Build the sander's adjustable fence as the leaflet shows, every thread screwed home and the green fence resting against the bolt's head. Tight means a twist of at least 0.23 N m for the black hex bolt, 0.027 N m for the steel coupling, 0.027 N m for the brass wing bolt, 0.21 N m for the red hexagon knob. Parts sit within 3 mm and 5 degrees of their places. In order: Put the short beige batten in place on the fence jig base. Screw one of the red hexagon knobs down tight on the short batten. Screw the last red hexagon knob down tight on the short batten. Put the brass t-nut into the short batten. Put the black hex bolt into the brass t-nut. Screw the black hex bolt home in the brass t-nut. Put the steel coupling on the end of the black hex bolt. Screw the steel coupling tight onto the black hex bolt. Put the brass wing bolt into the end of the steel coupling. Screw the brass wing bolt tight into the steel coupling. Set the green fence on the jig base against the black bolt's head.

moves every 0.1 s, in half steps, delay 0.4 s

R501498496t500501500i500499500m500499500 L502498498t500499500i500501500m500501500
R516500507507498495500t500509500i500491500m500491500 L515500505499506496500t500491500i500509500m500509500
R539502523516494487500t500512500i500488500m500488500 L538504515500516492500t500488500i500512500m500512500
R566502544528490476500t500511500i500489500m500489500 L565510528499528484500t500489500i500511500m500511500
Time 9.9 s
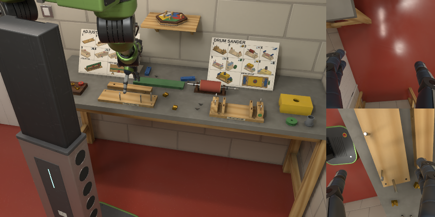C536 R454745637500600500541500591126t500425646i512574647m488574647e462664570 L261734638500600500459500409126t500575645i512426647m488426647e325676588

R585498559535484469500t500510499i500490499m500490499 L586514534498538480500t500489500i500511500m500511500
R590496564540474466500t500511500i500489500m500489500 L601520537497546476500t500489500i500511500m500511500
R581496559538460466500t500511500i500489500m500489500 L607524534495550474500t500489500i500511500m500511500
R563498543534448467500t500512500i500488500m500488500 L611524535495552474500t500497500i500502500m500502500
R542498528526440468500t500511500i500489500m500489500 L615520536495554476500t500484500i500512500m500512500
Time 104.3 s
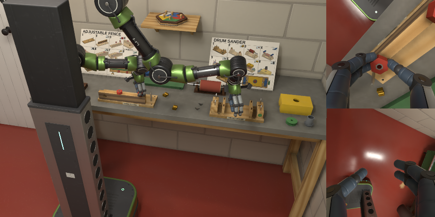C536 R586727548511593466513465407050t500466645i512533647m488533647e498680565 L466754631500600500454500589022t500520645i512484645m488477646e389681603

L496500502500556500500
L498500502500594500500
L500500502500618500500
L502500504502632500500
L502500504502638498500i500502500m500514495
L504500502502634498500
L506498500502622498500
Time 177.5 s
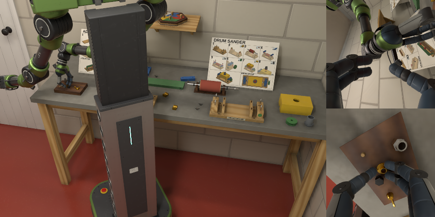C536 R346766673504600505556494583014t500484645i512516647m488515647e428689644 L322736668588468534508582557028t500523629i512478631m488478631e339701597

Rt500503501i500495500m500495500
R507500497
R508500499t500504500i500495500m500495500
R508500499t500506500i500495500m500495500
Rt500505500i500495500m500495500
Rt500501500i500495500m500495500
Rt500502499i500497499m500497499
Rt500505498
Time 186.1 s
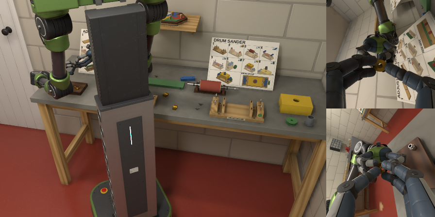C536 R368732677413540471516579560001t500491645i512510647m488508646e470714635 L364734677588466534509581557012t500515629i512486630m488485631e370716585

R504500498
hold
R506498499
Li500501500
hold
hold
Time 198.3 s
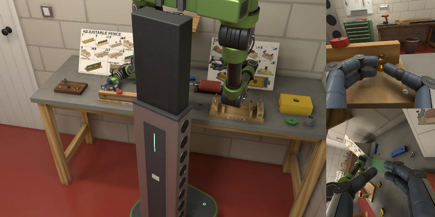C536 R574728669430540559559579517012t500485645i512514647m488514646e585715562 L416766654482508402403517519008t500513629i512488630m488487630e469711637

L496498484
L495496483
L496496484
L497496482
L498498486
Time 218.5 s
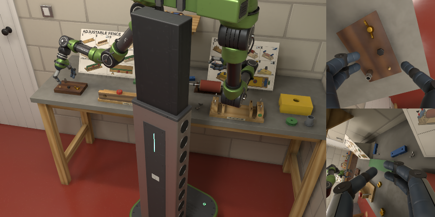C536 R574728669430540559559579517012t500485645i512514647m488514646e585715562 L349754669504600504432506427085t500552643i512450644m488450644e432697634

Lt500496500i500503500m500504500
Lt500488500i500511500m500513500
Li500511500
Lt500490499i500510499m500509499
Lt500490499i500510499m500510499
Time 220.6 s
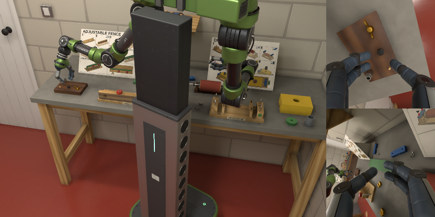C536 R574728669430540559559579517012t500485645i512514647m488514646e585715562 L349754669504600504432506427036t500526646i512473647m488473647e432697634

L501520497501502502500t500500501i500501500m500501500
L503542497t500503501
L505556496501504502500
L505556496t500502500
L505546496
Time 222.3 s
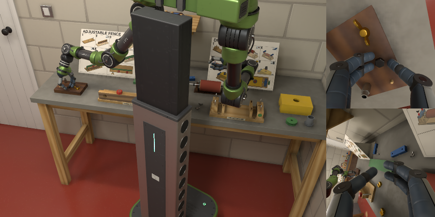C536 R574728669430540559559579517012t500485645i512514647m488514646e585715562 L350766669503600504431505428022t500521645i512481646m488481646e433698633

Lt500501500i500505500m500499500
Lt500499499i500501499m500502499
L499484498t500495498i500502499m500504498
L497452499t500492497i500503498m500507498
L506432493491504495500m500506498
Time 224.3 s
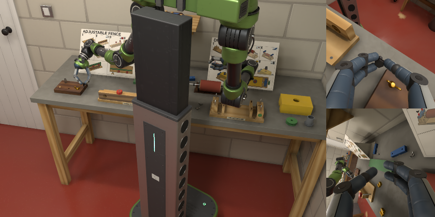C536 R574728669430540559559579517012t500485645i512514647m488514646e585715562 L380754660511569429403491476010t500514645i512488646m488487647e448703640

L599532493444536476500
L586536492448534478500
L565540490458526483500
L540544488
L519536488489506494500
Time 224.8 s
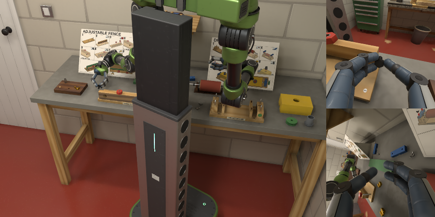C536 R574728669430540559559579517012t500485645i512514647m488514646e585715562 L404758658496533406400504506010t500514645i512488646m488487647e463709638

hold
hold
hold
hold
hold
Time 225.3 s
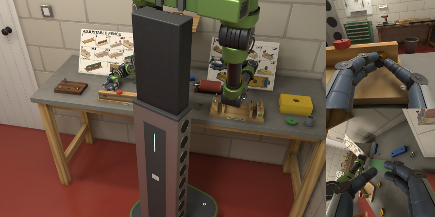C536 R574728669430540559559579517012t500485645i512514647m488514646e585715562 L417766656481507402404519520010t500514645i512488646m488487647e469710640

L498496494
L495490493503500501500
L492488492
L494490492
L499494492
L501496491
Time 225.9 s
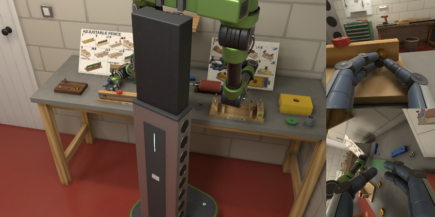C536 R574728669430540559559579517012t500485645i512514647m488514646e585715562 L417767656481507402404519520010t500514645i512488646m488487647e469709640

L501498491
L499498492
L498498490m500507497
L498498490
L497498488
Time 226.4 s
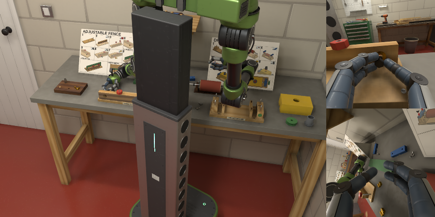C536 R574728669430540559559579517012t500485645i512514647m488514646e585715562 L416765655481508402404519520010t500514645i512488646m488487647e469711637

L497498488
L501498497
hold
hold
hold
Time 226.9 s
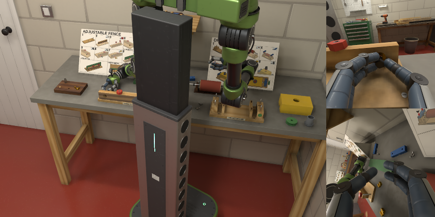C536 R574728669430540559559579517012t500485645i512514647m488514646e585715562 L415766653481508402404519520009t500515645i512490645m488487646e470712636

hold
hold
L503496497497500488500
L503496497495500478500
L503498497493498468500
L503498497493498468500
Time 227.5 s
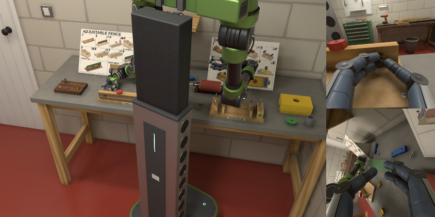C536 R574728669430540559559579517012t500485645i512514647m488514646e585715562 L415766653481508402404519520009t500515645i512490645m488487646e470711636

L502498499494500476500
L503496501496500486500i500501500m500505499
hold
hold
hold
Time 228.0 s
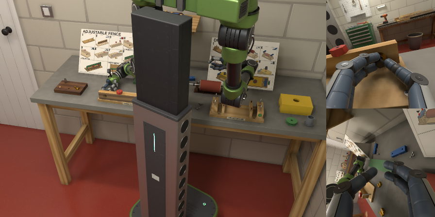C536 R574728669430540559559579517012t500485645i512514647m488514646e585715562 L415766653483507402408535518009t500515645i512490645m488488646e469712635

hold
hold
L501498497
hold
hold
hold
L501498497
hold
hold
hold
L501498497
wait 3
Lt500494498m500504498
Lt500498499m500502499
Lt500501500i500499500m500499500
Lt500502500i500498500m500498500
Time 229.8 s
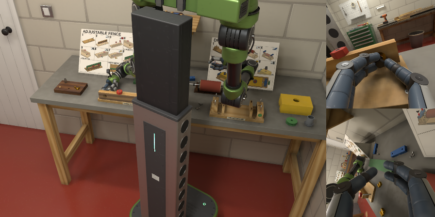C536 R574728669430540559559579517012t500485645i512514647m488514646e585715562 L415766653483507402410539518011t500516646i512490645m488487647e469711636

Lt500503500i500496500m500497500
Lt500504500i500495500m500496500
Lt500511500i500487501m500488500
Lt500518500i500480501m500481500
Lt500523500i500474501m500475500
Lt500526500i500471501m500473500
Lt500527500i500471500m500472500
Lt500529499i500471500m500473500
Lt500532496i500478500m500475499
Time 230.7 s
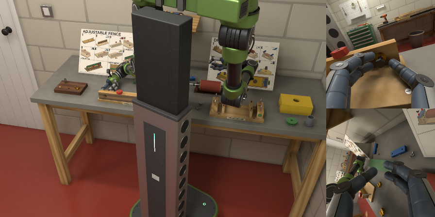C536 R574728669430540559559579517012t500485645i512514647m488514646e585715562 L415766653483507402410539518034t500527646i512478646m488476647e469711636

Lt500527494i500484499
Lt500508499i500491499
Lt500497502
L503496497503500501500t500493503m500499500
L525490498513496505500
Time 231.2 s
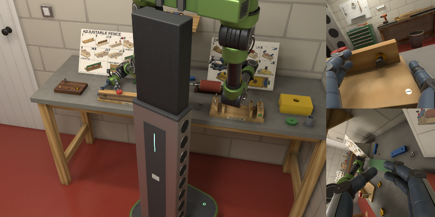C536 R574728669430540559559579517012t500485645i512514647m488514646e585715562 L415766653483507402410539518118t500570646i512435648m488435648e469711636

L549480499524490512500
L563476495531486513500
L562478492530486514500
L548484491524490510500
L533488491518492508500
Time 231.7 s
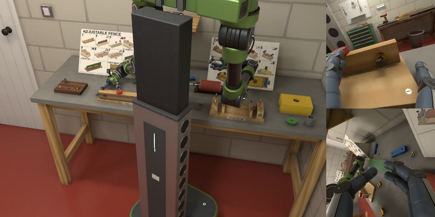C536 R574728669430540559559579517012t500485645i512514647m488514646e585715562 L416765653484508402409538518126t500576645i512426647m488426646e470712634

L519494494
hold
L503498497501498502500
hold
hold
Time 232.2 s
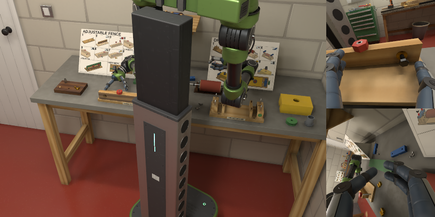C536 R574728669430540559559579517012t500485645i512514647m488514646e585715562 L427762653490527404405527517126t500575645i512426647m488426647e476716625

hold
hold
hold
hold
hold
L510498494
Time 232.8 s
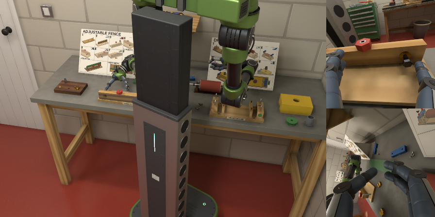C536 R574728669430540559559579517012t500485645i512514647m488514646e585715562 L428762652491528405405525516126t500575645i512426647m488426647e476716624

L520498492502502499500
L524508490
L522518491
L522522491t500497501
L524516490t500495502
L526502489500498500500t500495502
L524488490t500495503
L518474492t500494503
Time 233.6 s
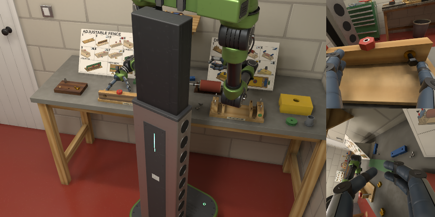C536 R574728669430540559559579517012t500485645i512514647m488514646e585715562 L431763652490529405405525518126t500579644i512426647m488426647e477717622

L508464494
L496458495
L486458497
L477470501t500504498
L472482505t500505498
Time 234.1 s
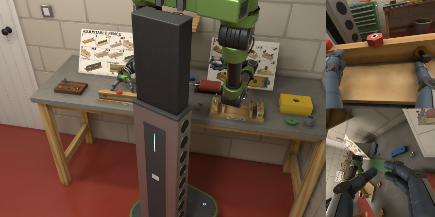C536 R574728669430540559559579517012t500485645i512514647m488514646e585715562 L436764650491529405405526517126t500575646i512426647m488426647e479717620

L472498505t500506497
L476510504t500508497
L487524501
L497532499t500504498
L505536496t500502499
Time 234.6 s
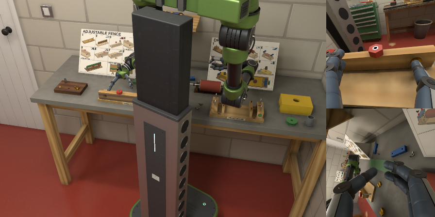C536 R574728668430540559559579517012t500485645i512514647m488514646e585715562 L434757650491529405405525517126t500569648i512426647m488426647e478717619

L512536493
L520528492t500497502
L527516491t500495503
L528502490t500494503
L525488492
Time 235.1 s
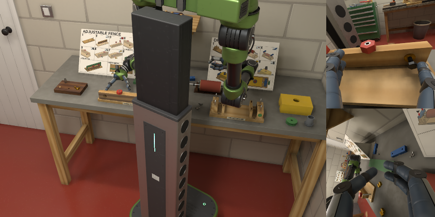C536 R574728669430540559559579517012t500485645i512514647m488514646e585715562 L431761651491529405404524517126t500580643i512426647m488426647e477717622

L518476492t500494502
L508466494t500494502
L497460497t500495502
L487456499
L475468502t500502499
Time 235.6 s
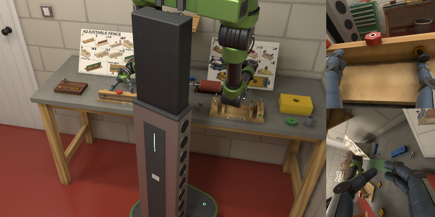C536 R574728669430540559559579517012t500485645i512514647m488514646e585715562 L436765650490529405405525517126t500578644i512426647m488426647e478717620

L469484504t500504498
L472498505t500505498
L477510503t500508497
L486522502t500510496
L494530500t500508497
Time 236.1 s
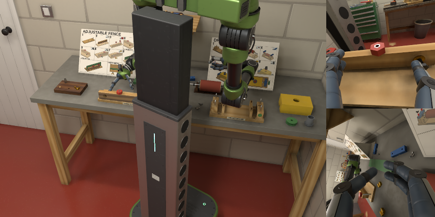C536 R574728668430540559559579517012t500485645i512514647m488514646e585715562 L435758650491529405405526517126t500569648i512426647m488426647e479717619

L502538499t500507497
L511538495
L520528492t500499501
L524514490t500497502
L526500489t500496502
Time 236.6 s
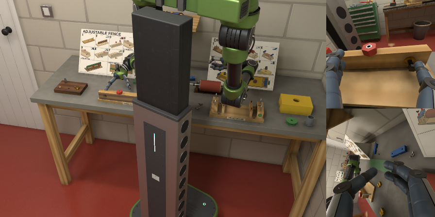C536 R574728669430540559559579517012t500485645i512514647m488514646e585715562 L431759651491529405404524516126t500577644i512426647m488426647e477717621

L524488490t500494502
L518476492t500493503
L511466495t500494503
L499460498t500495502
L488454498t500495502
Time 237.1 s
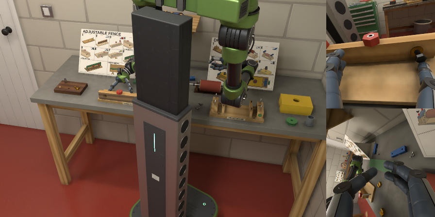C536 R574728669430540559559579517012t500485645i512514647m488514646e585715562 L434765650490529405405525517126t500581643i512426647m488426647e478717621

L478460498
L471482499t500503499
L471500503t500505498
L476514504t500506498
L484524502t500508497
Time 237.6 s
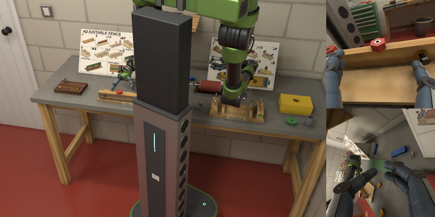C536 R574728669430540559559579517012t500485645i512514647m488514646e585715562 L437759650491529405406528518126t500570647i512426647m488426647e479717618

L494532500t500509497
L503540497t500508496
L510542494t500504498
L518530492t500498500
L524516490t500496502
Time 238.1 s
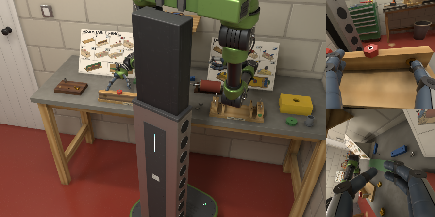C536 R574728668430540559559579517012t500485645i512514647m488514646e585715562 L432758651491529405404524516126t500570647i512426647m488426647e477717620

L528500490t500496502
L527488491t500496502
L518476492t500494503
L508466494t500494503
L497460497t500495502
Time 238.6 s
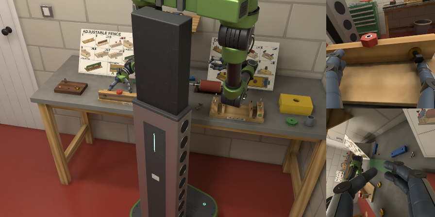C536 R574728669430540559559579517012t500485645i512514647m488514646e585715562 L433765650490529405405525517126t500579643i512426647m488426647e478717621

L487458501
L477468501t500502499
L471482503t500504499
L472498505t500506498
L476510506t500507497
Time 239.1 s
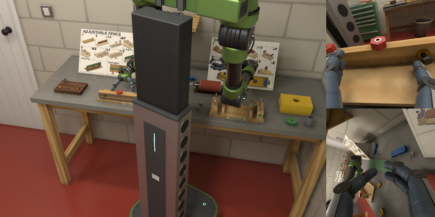C536 R574728669430540559559579517012t500485645i512514647m488514646e585715562 L437761650491529405405527518126t500571647i512426647m488426647e479717618

L484524504t500509496
L491532504t500508497
L484532504t500507497
L476524504
L477510503t500499500
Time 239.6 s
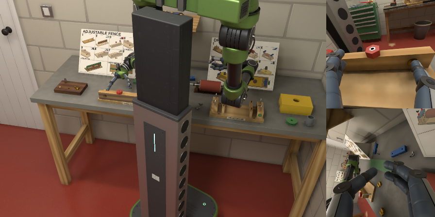C536 R574728668430540559559579517012t500485645i512514647m488514646e585715562 L432757650491529405404525516126t500570647i512426647m488426647e478717620

Lt500497501
Lt500496502
hold
hold
L512494493
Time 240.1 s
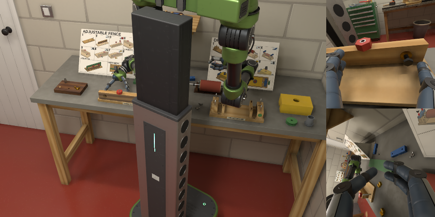C536 R574728669430540559559579517012t500485645i512514647m488514646e585715562 L428763652491529405405525517126t500579644i512426647m488426647e476716623

L524494490
L530502488
L527516487
L525520487
L525516487t500496502
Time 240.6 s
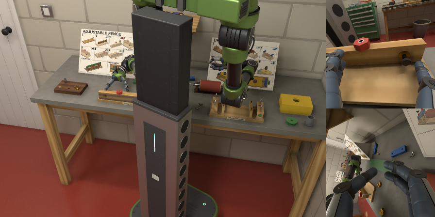C536 R574728669430540559559579517012t500485645i512514647m488514646e585715562 L428762652491529405405525517126t500575646i512426647m488426647e476716623

L525502487t500494502
L525490487t500493503
L518478490
L510468494t500494503
L497460497
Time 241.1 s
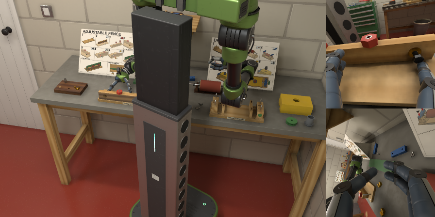C536 R574728669430540559559579517012t500485645i512514647m488514646e585715562 L433765650490529405405525517126t500579644i512426647m488426647e478717621

L487458501
L477470503t500502499
L474484504t500504498
L474500504t500505497
L477512503t500509496
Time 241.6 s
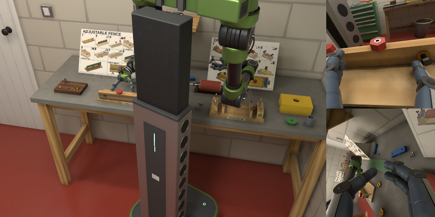C536 R574728669430540559559579517012t500485645i512514647m488514646e585715562 L437761649490529405405526517126t500570648i512426647m488426647e479717618

L484524502t500511495
L494536500t500512495
L504542498t500510496
L510542494
L518528492t500499501
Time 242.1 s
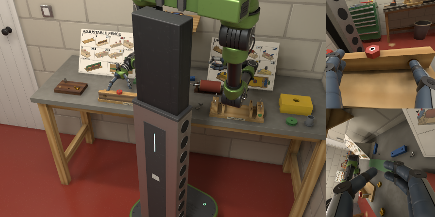C536 R574728668430540559559579517012t500485645i512514647m488514646e585715562 L432757650491529405404524516124t500567648i512426647m488426647e478717619

L522514491t500497502
L526500489t500495503
L524490490t500495503
L517476493t500493503
L507466497t500495502
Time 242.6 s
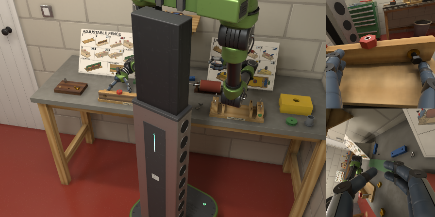C536 R574728669430540559559579517012t500485645i512514647m488514646e585715562 L432765650491529405404524517126t500581643i512426647m488426647e478717621

L497460499t500496501
L487456499t500499500
L478468498t500503499
L472482501t500505498
L471496503t500507498
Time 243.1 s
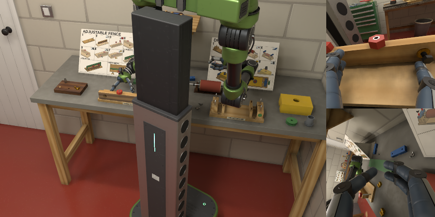C536 R574728669430540559559579517012t500485645i512514647m488514646e585715562 L437763649491529405405527517126t500574646i512426647m488426647e479717618

L476508504t500508497
L484522502t500509496
L493532499t500507497
L503538497
L511536495
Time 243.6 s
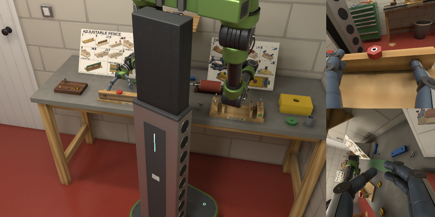C536 R574728668430540559559579517012t500485645i512514647m488514646e585715562 L433757649491529405405525517126t500569648i512426647m488426647e478717618

L519526494t500497501
L525516492t500495502
L527502491t500494503
L524490490t500494503
L517476493t500493503
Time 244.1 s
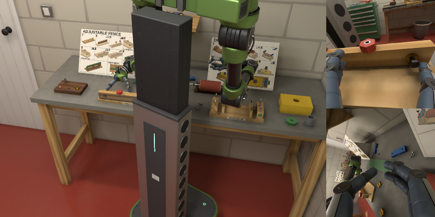C536 R574728669430540559559579517012t500485645i512514647m488514646e585715562 L431763650491529405404524517126t500582642i512426647m488426647e477717621

L508464494t500492504
L497458497t500492503
L488454496t500493503
L478454498t500494502
L470468495
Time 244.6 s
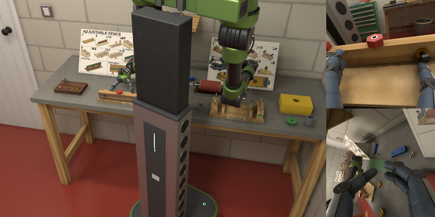C536 R574728669430540559559579517012t500485645i512514647m488514646e585715562 L436764649490529405405526518126t500579644i512426647m488426647e479717618

L470496500t500504499
L474512504t500505498
L485524506t500506498
L494534502t500507497
L504538500t500508497
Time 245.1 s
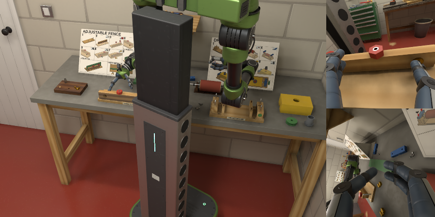C536 R574728668430540559559579518012t500485645i512514647m488514646e585715562 L434757649491530405405527517126t500569648i512426647m488426647e479717617

L514538496t500504498
L521526493
L524514490t500497502
L526500489t500495502
L522488491t500495503
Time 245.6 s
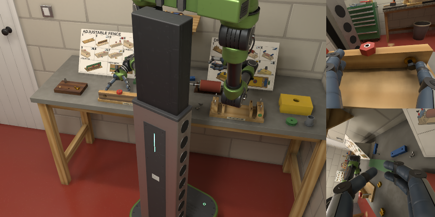C536 R574728669430540559559579517012t500485645i512514647m488514646e585715562 L431761650491529405404523516126t500579644i512426647m488426647e477717621

L516476491t500493503
L508466492t500491504
L500458494t500489504
L492460492t500490504
L482468494t500491503
